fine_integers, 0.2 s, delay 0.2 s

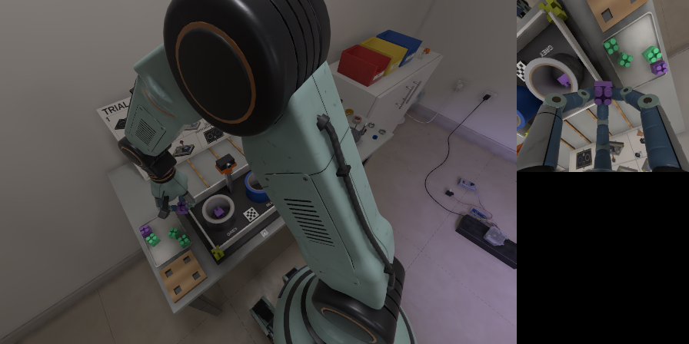R 414 148 142, 0 0 -100, 88 48 0, 19, tips 0 -20 146, 17 12 146, -10 6 143. Base. Camera 30 163 711, 47 -38 -80, -63 -78 0
41354,14807,14248,15990,27005,21,1926,0,-2022,14629,1710,1151,14622,-1049,596,14304,0,0,0

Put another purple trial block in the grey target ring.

36464,7598,13763,15041,27660,-233,430,0,-1325,14360,1211,149,14322,-992,564,14279,-9,9,0
